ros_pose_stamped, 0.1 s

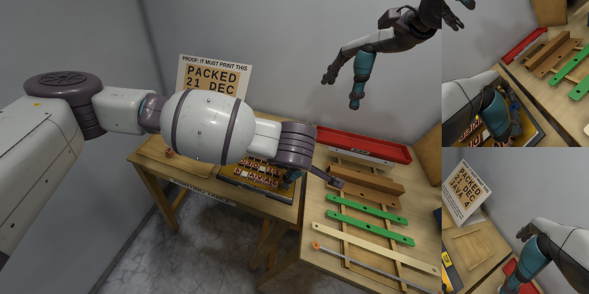R 685 -369 254, 0 0 -100, 100 0 0, 119, tips 21 -14 152, 30 130 154, 6 130 154. L 542 -240 28, -2 1 -100, -78 63 2, 10, tips 25 -36 132, 29 -76 136, 9 -56 78. Base. Head -3 46. Camera 243 -4 492, 70 -3 -72, -5 -100 0
right_pose: {position: {x: 0.6846, y: -0.3689, z: 0.2541}, orientation: {x: -0.707, y: -0.707, z: 0.001, w: 0.001}}
right_gripper: {position: 0.1190}
right_thumb: {thumb_x: 0.0213, thumb_y: -0.0135, thumb_z: 0.1519}
right_index: {index_x: 0.0299, index_y: 0.1296, index_z: 0.1536}
right_middle: {middle_x: 0.0057, middle_y: 0.1302, middle_z: 0.1545}
left_pose: {position: {x: 0.5417, y: -0.2397, z: 0.0283}, orientation: {x: 0.432, y: -0.902, z: -0.008, w: 0.005}}
left_gripper: {position: 0.0098}
left_thumb: {thumb_x: 0.0249, thumb_y: -0.0358, thumb_z: 0.1325}
left_index: {index_x: 0.0288, index_y: -0.0762, index_z: 0.1359}
left_middle: {middle_x: 0.0085, middle_y: -0.0558, middle_z: 0.0781}
base: {forward: 0.0000, left: 0.0000, turn_left: 0.000}
head: {pan: -0.050, tilt: 0.800}

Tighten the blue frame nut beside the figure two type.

right_pose: {position: {x: 0.6850, y: -0.3690, z: 0.2538}, orientation: {x: -0.707, y: -0.707, z: 0.001, w: 0.001}}
right_thumb: {thumb_x: 0.0213, thumb_y: -0.0134, thumb_z: 0.1520}
right_index: {index_x: 0.0300, index_y: 0.1295, index_z: 0.1536}
left_pose: {position: {x: 0.5417, y: -0.2397, z: 0.0274}, orientation: {x: 0.485, y: -0.874, z: -0.007, w: 0.006}}
left_gripper: {position: 0.0127}
left_thumb: {thumb_x: 0.0238, thumb_y: -0.0327, thumb_z: 0.1330}
left_index: {index_x: 0.0278, index_y: -0.0792, index_z: 0.1358}
left_middle: {middle_x: 0.0086, middle_y: -0.0558, middle_z: 0.0780}
base: {forward: 0.0001, left: 0.0000, turn_left: 0.000}
